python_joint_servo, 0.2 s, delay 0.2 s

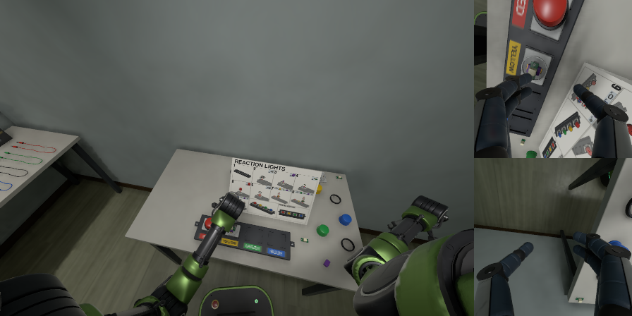R joints 61 25 72 -20 -63 -145, 342 -760 104, 2 1 -100, 3 100 1, 61, tips 0 -40 145, 12 39 146, -12 39 146. L joints -36 1 105 -22 -73 -144, 457 -5 104, -2 0 -100, 100 -1 -2, 65, tips 0 41 146, 12 -40 147, -12 -40 147. Torso joints 728. Base. Camera 111 -7 911, 66 -4 -75, -6 -100 0
right.servo_j([1.069, 0.430, 1.265, -0.355, -1.096, -2.535])
right.gripper.move(0.061)
right.move_thumb(0.000, -0.040, 0.145)
right.move_index(0.012, 0.039, 0.146)
right.move_middle(-0.012, 0.039, 0.146)
left.servo_j([-0.624, 0.010, 1.828, -0.387, -1.276, -2.518])
left.gripper.move(0.065)
left.move_thumb(0.000, 0.041, 0.146)
left.move_index(0.012, -0.040, 0.147)
left.move_middle(-0.012, -0.040, 0.147)
torso.move(0.728)
base.move(0.000, 0.000, 0.000)

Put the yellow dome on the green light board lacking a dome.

right.servo_j([0.861, 0.364, 1.376, -0.216, -1.126, -2.620])
left.servo_j([-0.618, 0.027, 1.808, -0.393, -1.256, -2.522])
left.gripper.move(0.070)
left.move_thumb(0.000, 0.044, 0.146)
left.move_index(0.012, -0.043, 0.147)
left.move_middle(-0.012, -0.043, 0.147)
